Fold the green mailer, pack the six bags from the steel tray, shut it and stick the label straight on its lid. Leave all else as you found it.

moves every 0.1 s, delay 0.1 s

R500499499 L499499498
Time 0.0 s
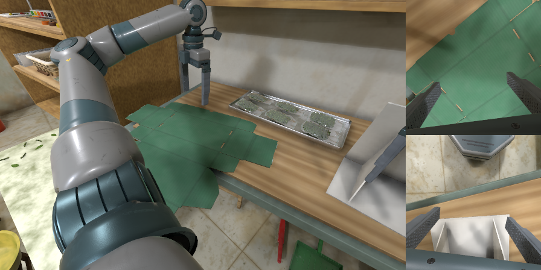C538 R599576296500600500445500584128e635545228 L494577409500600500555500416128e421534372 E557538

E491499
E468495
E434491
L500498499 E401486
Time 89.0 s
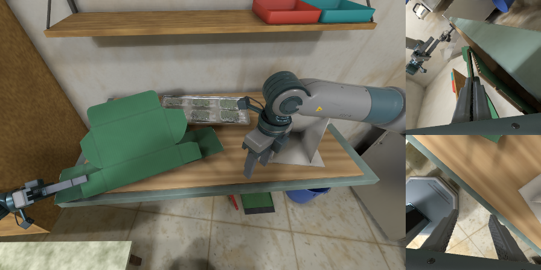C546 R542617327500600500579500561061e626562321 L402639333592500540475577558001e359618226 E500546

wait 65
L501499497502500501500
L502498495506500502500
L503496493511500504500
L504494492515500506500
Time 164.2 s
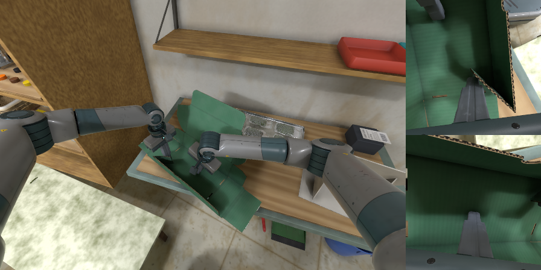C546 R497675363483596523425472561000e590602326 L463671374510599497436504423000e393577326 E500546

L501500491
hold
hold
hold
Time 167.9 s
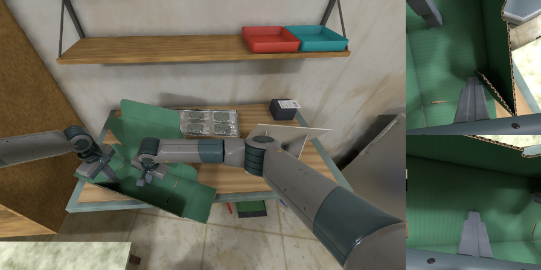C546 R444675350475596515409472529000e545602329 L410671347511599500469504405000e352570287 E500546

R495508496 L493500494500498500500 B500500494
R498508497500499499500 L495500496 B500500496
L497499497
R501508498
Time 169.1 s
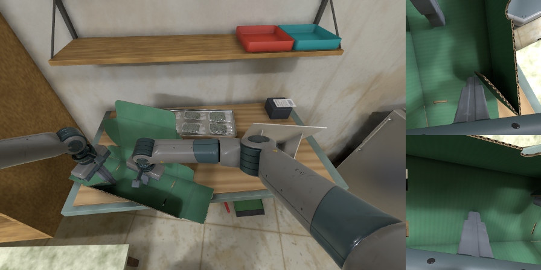C546 R442674349476596514408473527000e542601328 L409671347514599501471505405000e351570285 E500546

R504489497 L526498514501501492500
R509478494 L530498509501501492500
R516465488 L532498503501500492500
R522458481 L533497499501500493500
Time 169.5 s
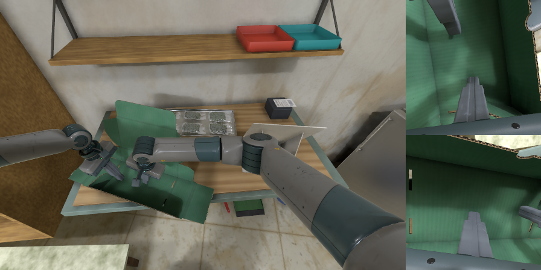C546 R444669347475596514408472527000e545598330 L418671351523597502470508405000e354572288 E500546

R527458473499500499500 L534498497500500493500
R530461467498501498500 L533500497500500493500
R531464463497501497500 L532504497500500494500e508507509
R531465461497501497500e516489506 L528508496501500495500e508508509
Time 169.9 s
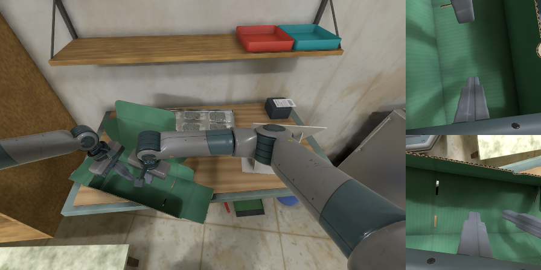C546 R453656337476596514408473528000e553593333 L428671350531595502471511405000e355575290 E500546

R531467459498500497500e515491505 L522510495
R530471456498500497500e512494504 L515510495
R528479452e508498501 L509509497
R525489448 L505508498
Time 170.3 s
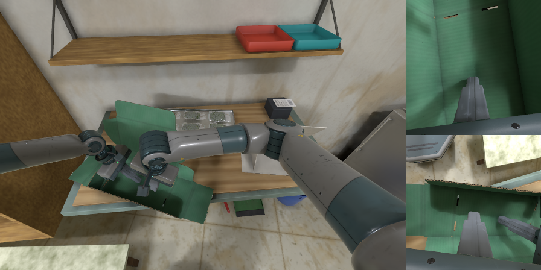C546 R462646324479597512407476529000e558591335 L434674349533594502472512405000e357577292 E500546

R521498444499500498500 L503509498
R519510447 L503511498
R516525457
R513540472 L503511498
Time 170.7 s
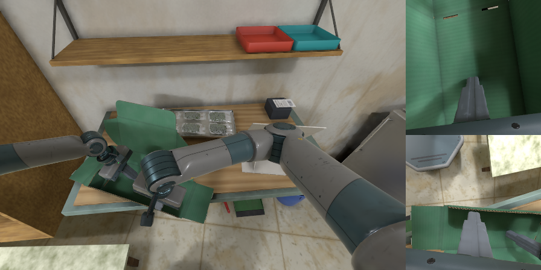C546 R469648308480597512407478529000e558596334 L434675350533594503472513405000e357577293 E500546

R510551487
R506553497
R504546503
R502534504
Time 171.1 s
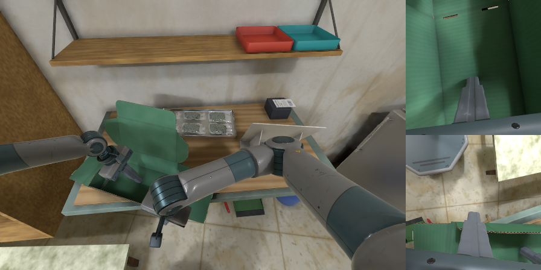C546 R471663304481597511407478529000e561603330 L434675350533594503472513405000e357577294 E500546

R501519502
hold
hold
hold
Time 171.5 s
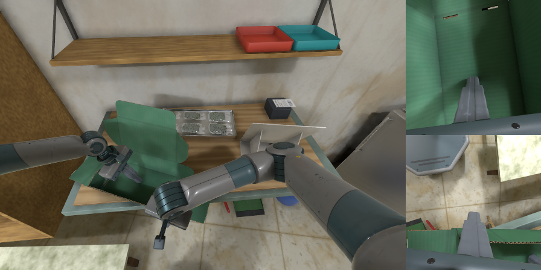C546 R471670305481597511407478529000e563607328 L434675350533594503472513405000e357577294 E500546

hold
hold
R501500501
R501500502
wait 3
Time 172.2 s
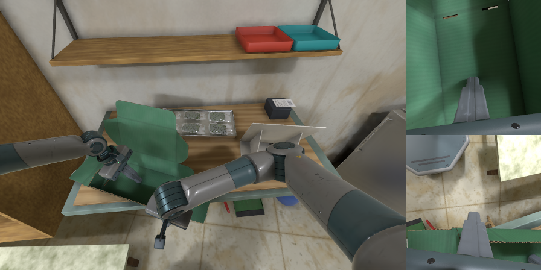C546 R471670306481597511407478529000e563607328 L434675350533594503472512405000e357577294 E500546

R503501504
R506502509
R508503514
R509504516
R509503518
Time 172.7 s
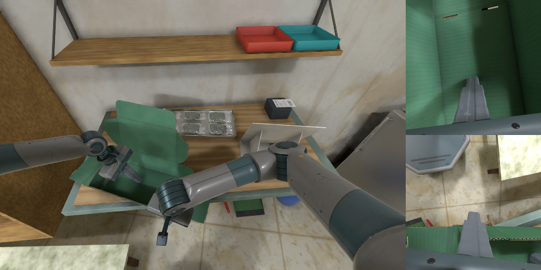C546 R473670309481597511407478529000e566606329 L434675350533594503472512405000e357577294 E500546

R510501519
R509500519500500501500e517497501
R507500520499500502500
R504500521500500502500
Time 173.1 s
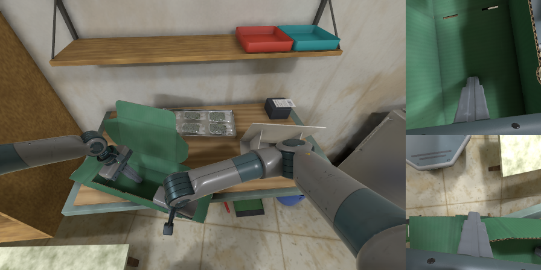C546 R475671315480597511407478529000e571605329 L434675350533594503472512405000e357577294 E500546

R501500522500500502500
R498500522
R495500521500500502500
R492500520500500502500
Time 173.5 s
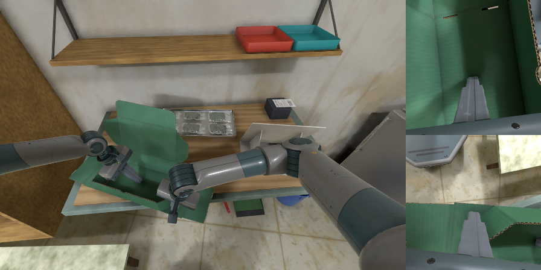C546 R475671321478597511407476529000e573604330 L434675350533595503472513405000e357577294 E500546

R490499519
R487499518500500502500
R486499517500500502500
R483499514499500503500
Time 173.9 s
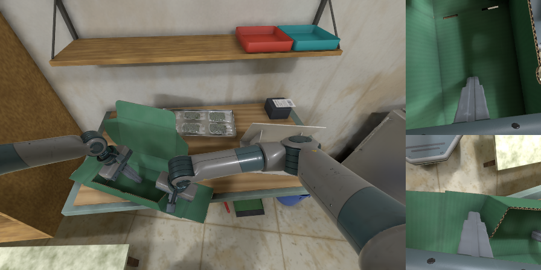C546 R472671327477597510408475529000e572602330 L434675350533595503472512405000e357577294 E500546

R482499512498500503500
R481499510497500503500
R480499507497499504500
R479499503497499504500
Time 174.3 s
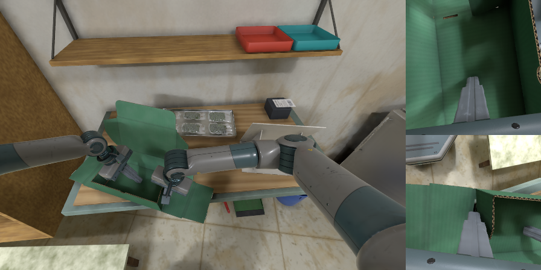C546 R466671331474596508408473529000e568602331 L434675350533595503472512405000e357577294 E500546

R479500499
R479500497498500503500
R480500494498500503500
R483500493498500503500
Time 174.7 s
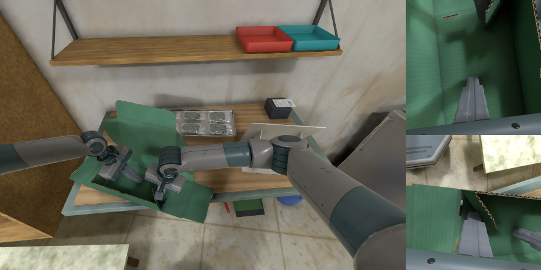C546 R458671331470595504409470529000e562603330 L434675350533595503472512405000e357577294 E500546

R487500493
hold
R496500498499500501500
hold
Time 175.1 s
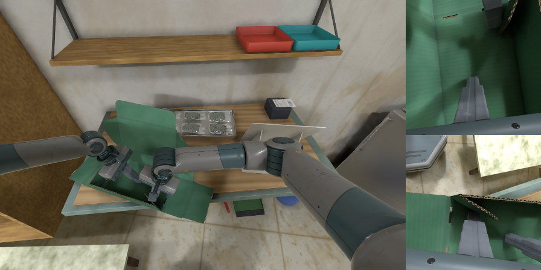C546 R454671330469595503410469530000e560604330 L434675350533594503472512405000e357577294 E500546

hold
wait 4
R501501499
hold
hold
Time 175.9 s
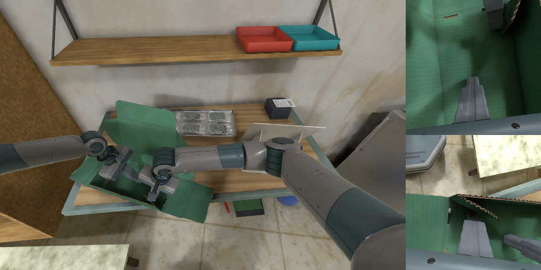C546 R454671330468595502410469530000e560604330 L434675350533594503472512405000e357577294 E500546

R501500500
hold
hold
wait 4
R506499506501500501500
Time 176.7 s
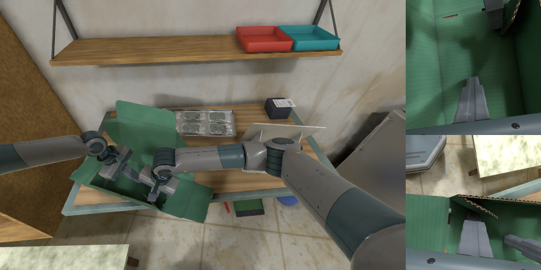C546 R454671329468595502410469530000e560604330 L434675350533594503472512405000e357577294 E500546

R512498512503500501500
R521497521505501503500
R528497525507501504500
R534497526508501507500
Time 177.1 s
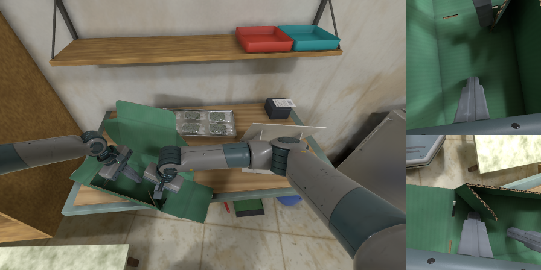C546 R459671335466594507411465529000e567603330 L434675350533594503472513405000e357577294 E500546

R538498523509501510500
R541500516509501513500
R542501509507501514500
R543501502505500513500
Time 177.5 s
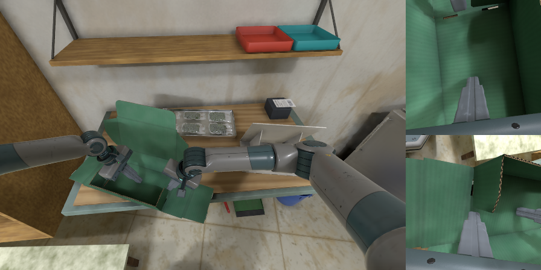C546 R472670341454587516417451526000e587606326 L434675350533594503472512405000e357577293 E500546

R544500498504500512500
R544499495503499512500
R544500495502499512500
R543500503501499511500
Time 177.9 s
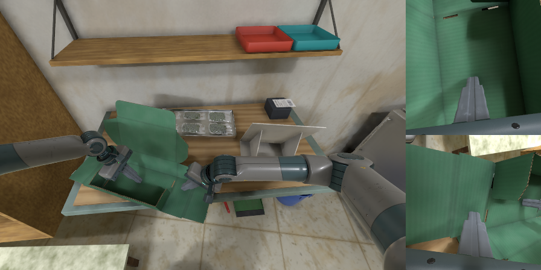C546 R486670340442579519424439523000e609607316 L434675350533594503472513405000e357577293 E500546

R540501512500499509500
R532501525499499506500
R523502535498499504500
R514502543497499502500
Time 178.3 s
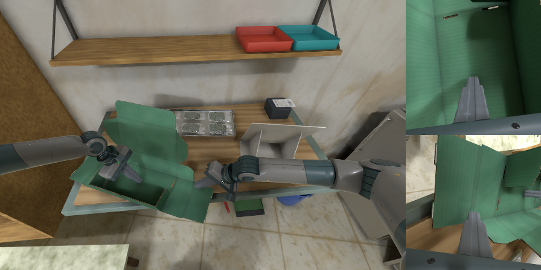C546 R497671347436574518429433523000e620602312 L433675350532595503472513405000e357577294 E500546

R506503544497499501500
R490503538
R477504529499500501500
R471504519
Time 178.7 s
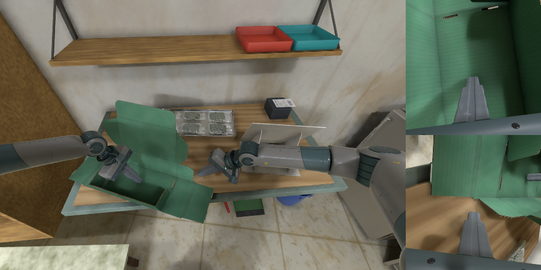C546 R496672360434574515430433524000e615598318 L433675350532595503472512405000e357577293 E500546

R474503512
R484501507
hold
hold
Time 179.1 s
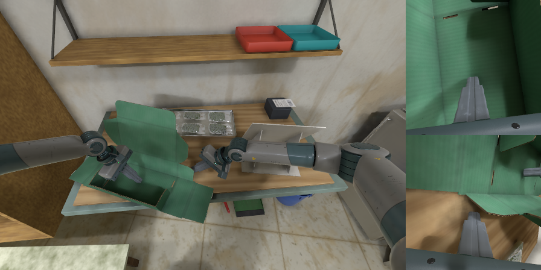C546 R489673363434574515430433524000e609599321 L434675350533594503472512405000e357577293 E500546

R500500500
hold
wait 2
R499499495
R498498490e500499501
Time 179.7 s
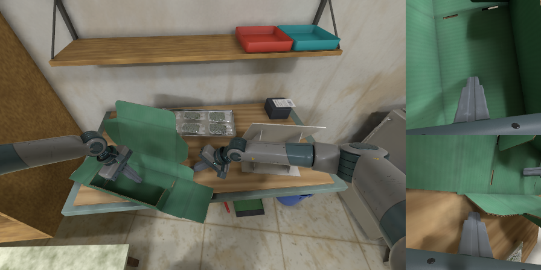C546 R489673363434574516430433524000e608599321 L434675350533595503472512405000e357577293 E500546

R496497485
R495497483
R495499481502501499500
R495500480504502498500
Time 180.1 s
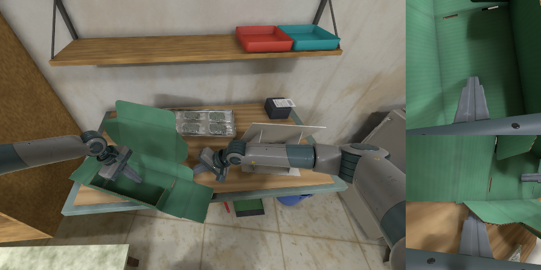C546 R488672358434574516430433524000e609599320 L434674350533595503472512405000e357577293 E500546

R495500480507503497500
R494500480509503497500
R493499482510503498500
R492500483510504497500
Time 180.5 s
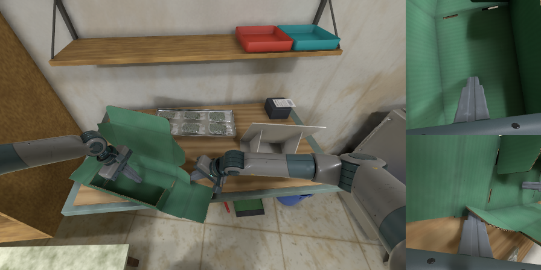C546 R486672351438574525428433520000e609608315 L434674350533595503472512405000e357577293 E500546

R490500485508504496500
R488500485506503494500
R486499487504503493500
R485499489503503491500
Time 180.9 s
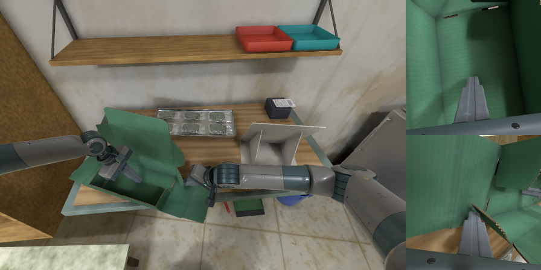C546 R482672346443575534425436518000e604614313 L434674350533595503472513405000e357577293 E500546

R484499491503503491500
R483499493502502491500
R482499496501501492500
R481499498500501492500
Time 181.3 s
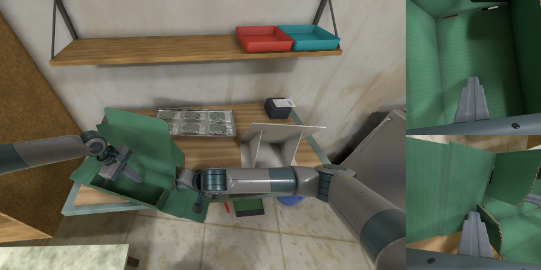C546 R477672344452580537420443519000e593616316 L434674350533594503472513405000e357577294 E500546

R481499500498501492500
R481500502497501492500
R482500504496501492500
R483500506496501492500
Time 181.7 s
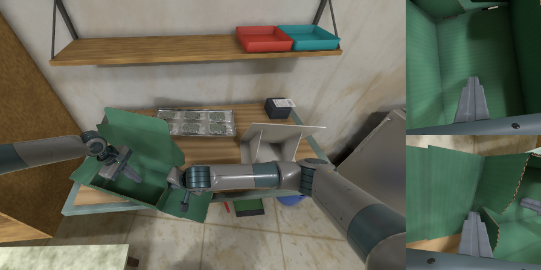C546 R471672344459584536416450521000e584615320 L434674350533594503472513405000e357577294 E500546

R485499508497501492500
R486499510498501491500
R487499513500501491500
R488499514500501491500
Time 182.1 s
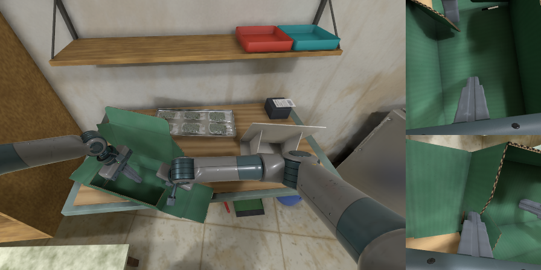C546 R466672347469589534411460523000e573612324 L434674350533594503472513405000e357577294 E500546

R491499513501501492500
R494499511500501494500
R497499507500501496500
hold
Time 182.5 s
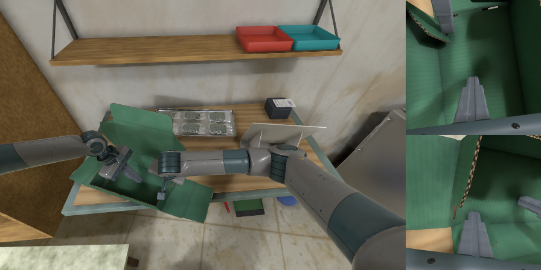C546 R463672351477591534408468524000e564608327 L434674350533594503472513405000e357577294 E500546

R500499502
hold
hold
R504501496500499502500
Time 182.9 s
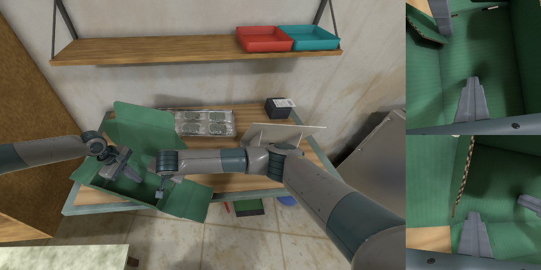C546 R462671352478591534408469525000e562608328 L434674350533594503472513405000e357577294 E500546

R507501491500499505500
R514501484499498508500
R519499480499498511500
R525497478498498514500
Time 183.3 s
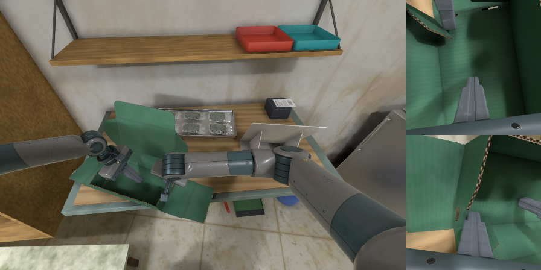C546 R466671347471590533410462523000e571610326 L434674350533594503472513405000e357577294 E500546

R528496479498497515514
R531495480497497515507
R533494479497497515507
R535493477496497514500
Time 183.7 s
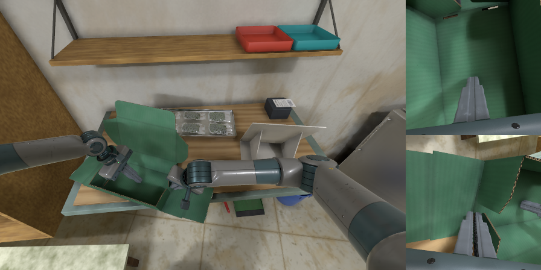C546 R474670341457585530416450522004e585613321 L434674350533594503472513405000e357577293 E500546

R537493473496497514515
R538494469496497513500
R540494466497497512510
R540495464497497510500
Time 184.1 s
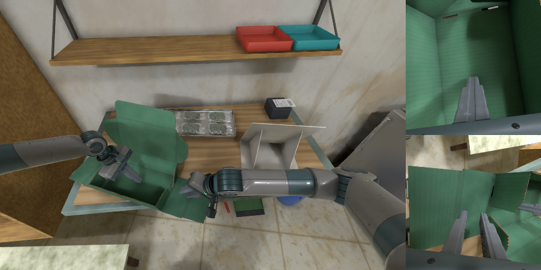C546 R488668331442577525425437522035e611614309 L434674350533594503472513405000e357577293 E500546

R539497465498498508508
R536499467498499506500
R533499471499499505506
R528500476499499504500
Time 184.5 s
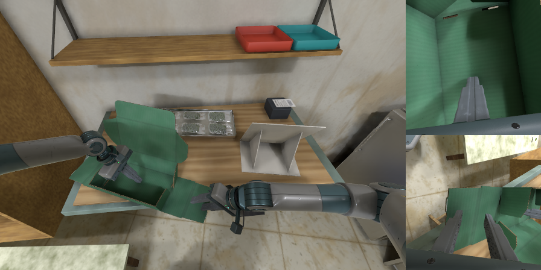C546 R500667320435573522430432522049e628613296 L434674351533595503472513405000e357577294 E500546

R524502480499499504500
R515508486
R507513492
R499516497
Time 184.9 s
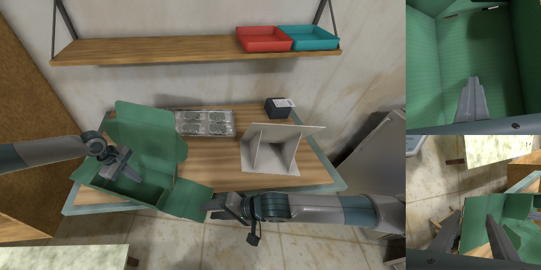C546 R506668315433571521433429522049e634611290 L433674351532595503472513405000e357577294 E500546

R494516500500500500504e493506502
R490513503e490507505
R488512504
R486511504500500500497
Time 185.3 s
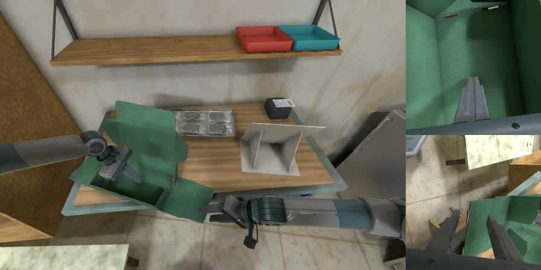C546 R504673315432571521433429522053e633614289 L434675351533595503472513405000e357577294 E500546

R485511504
R487510504
R490508503
R494505502
